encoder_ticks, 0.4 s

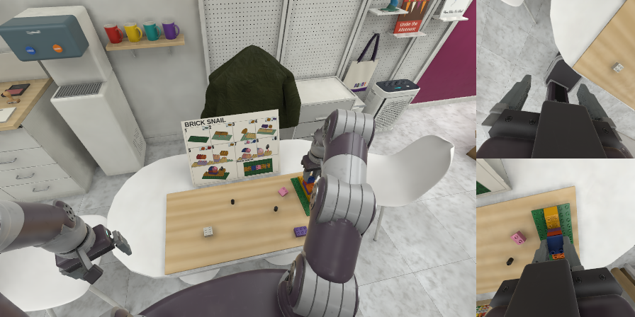R joints 32 50 13 79 -2 37 -27, 464 -451 98, 1 -4 -100, -6 -100 4, 31. L joints 20 -10 24 134 0 32 -1, 265 263 238, 0 0 -100, 34 -94 0, 94. Torso joints 675. Base. Camera 18 -20 819, 64 -17 -75, -25 -97 0
2416,2618,2193,2943,2021,2468,1743,31,2276,1931,2316,3574,2050,2416,2042,94,675,0,0,2048

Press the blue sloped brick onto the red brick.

2424,2649,2188,2917,2045,2485,1716,22,2273,1932,2316,3573,2049,2418,2047,94,675,0,0,2048
